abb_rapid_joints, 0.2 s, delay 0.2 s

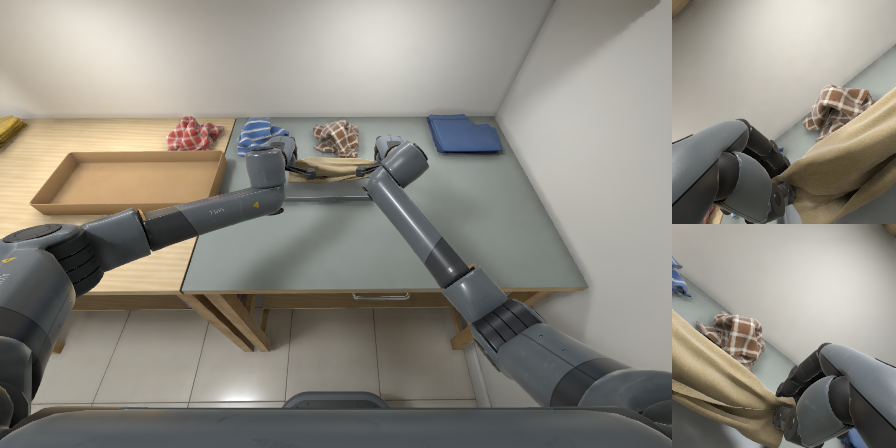R joints 27 13 -27 81 -9 -51 41, 713 -123 86, 32 0 -95, 95 1 32, 0, tips 18 45 121, 25 59 125, 6 52 122, -14 43 57. L joints 48 43 -70 85 3 -49 85, 712 124 85, 33 0 -94, -94 0 -33, 0, tips 19 -45 121, 25 -62 125, 6 -58 124, -14 -43 57. Torso joints 665. Base. Head 0 54. Camera 123 0 629, 58 0 -81, 0 -100 0
T_ROB_R: MoveAbsJ [26.6,13.2,-26.9,80.7,-9.2,-51.4,41.2], vmax, fine, tool0;
T_ROB_R: g_MoveTo 0.0;
T_ROB_R: Set_thumb [17.6,45.0,120.8];
T_ROB_R: Set_index [24.6,58.8,125.0];
T_ROB_R: Set_middle [5.6,51.8,122.3];
T_ROB_R: Set_ring [-13.5,42.6,56.6];
T_ROB_L: MoveAbsJ [48.4,43.4,-70.2,85.2,3.3,-48.6,84.7], vmax, fine, tool0;
T_ROB_L: g_MoveTo 0.0;
T_ROB_L: Set_thumb [18.7,-45.0,120.6];
T_ROB_L: Set_index [24.8,-62.0,125.2];
T_ROB_L: Set_middle [5.6,-58.0,124.1];
T_ROB_L: Set_ring [-13.6,-43.0,56.8];
Set_torso [664.6];
Set_base [0.0,0.0,0.0];
Set_head [0.0,54.4];

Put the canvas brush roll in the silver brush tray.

T_ROB_R: MoveAbsJ [29.2,11.5,-28.4,73.1,-15.1,-45.1,47.3], vmax, fine, tool0;
T_ROB_R: Set_thumb [21.3,72.3,105.5];
T_ROB_R: Set_index [22.5,37.8,115.9];
T_ROB_R: Set_middle [5.6,40.2,115.3];
T_ROB_R: Set_ring [-13.4,42.6,56.5];
T_ROB_L: MoveAbsJ [47.6,41.5,-69.7,78.8,-2.0,-43.5,87.4], vmax, fine, tool0;
T_ROB_L: Set_thumb [21.8,-70.0,106.9];
T_ROB_L: Set_index [22.9,-41.2,116.8];
T_ROB_L: Set_middle [5.6,-42.1,115.7];
T_ROB_L: Set_ring [-13.5,-43.1,56.8];
Set_base [-0.1,0.0,0.0];
